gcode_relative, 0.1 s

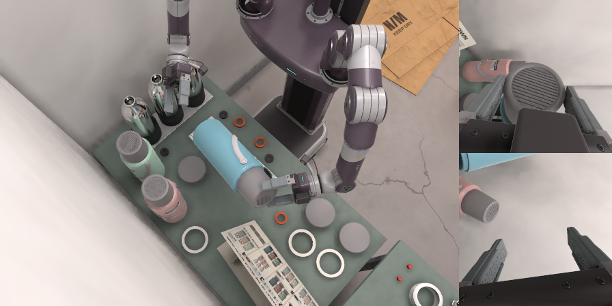R 516 -91 525, 71 68 -19, -31 54 78, 94. L 506 301 459, 80 -58 -15, -5 -32 95, 93. Base. Camera 755 446 1574, -22 -27 -94, -71 70 -4

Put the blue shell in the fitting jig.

T1 G91 G1 X-3.1 Y3.3 Z1.9 A2.4 B1.2 C1.9 S94.0
T2 G91 G1 X-0.6 Y2.3 Z1.9 A-1.1 B0.4 C0.0 S83.0
